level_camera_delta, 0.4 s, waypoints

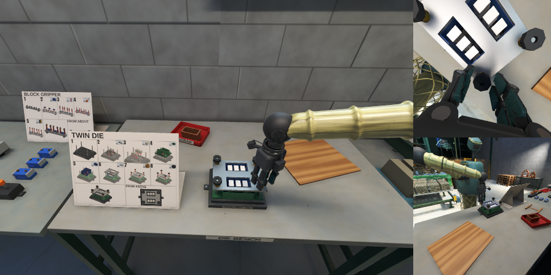R 205 521 418, 0 100 0, 87 0 49, 45. Base. Camera 660, 0 62 79, 100 0 0

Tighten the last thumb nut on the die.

R500501500500486500473 B500500500
